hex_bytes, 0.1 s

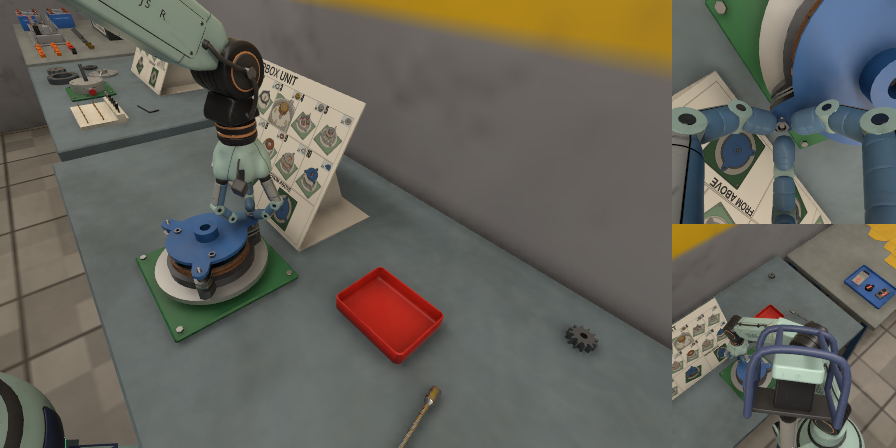R -143 377 491, 0 100 0, -95 0 33, 14, tips 0 -15 133, 13 7 133, -13 8 133. Base. Camera 465, 2 62 78, 100 -3 0

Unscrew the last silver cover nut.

8008008007FE7FEAB1E50800800800800800800800800800800800800
